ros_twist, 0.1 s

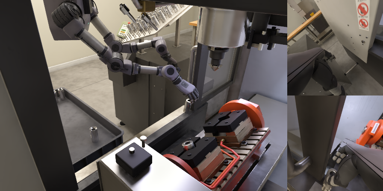R 711 -206 84, 28 23 -93, 76 -64 7, 51, tips 15 14 124, 24 80 125, 5 80 125, -14 80 122, -35 80 110. L 628 90 114, -7 -12 -99, -83 -54 13, 96, tips 15 12 123, 26 -105 124, 5 -106 125, -16 -106 122, -40 -102 103. Base. Camera 392 -1325 751, 2 86 -50, 100 -3 -1

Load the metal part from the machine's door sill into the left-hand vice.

right_twist: {linear: {x: 0.000, y: 0.000, z: 0.000}, angular: {x: 0.00, y: 0.00, z: 0.00}}
right_gripper: {position: 0.052}
right_thumb: {thumb_x: 0.000, thumb_y: 0.000, thumb_z: 0.000}
right_index: {index_x: 0.000, index_y: 0.000, index_z: 0.000}
right_middle: {middle_x: 0.000, middle_y: 0.000, middle_z: 0.000}
right_ring: {ring_x: 0.000, ring_y: 0.000, ring_z: 0.000}
right_little: {little_x: 0.000, little_y: 0.000, little_z: 0.000}
left_twist: {linear: {x: 0.000, y: 0.000, z: 0.000}, angular: {x: 0.00, y: 0.00, z: 0.00}}
left_gripper: {position: 0.096}
left_thumb: {thumb_x: 0.000, thumb_y: 0.000, thumb_z: 0.000}
left_index: {index_x: 0.000, index_y: 0.000, index_z: 0.000}
left_middle: {middle_x: 0.000, middle_y: 0.000, middle_z: 0.000}
left_ring: {ring_x: 0.000, ring_y: 0.000, ring_z: 0.000}
left_little: {little_x: 0.000, little_y: 0.000, little_z: 0.000}
cmd_vel: {linear: {x: 0.000, y: 0.000}, angular: {z: 0.00}}
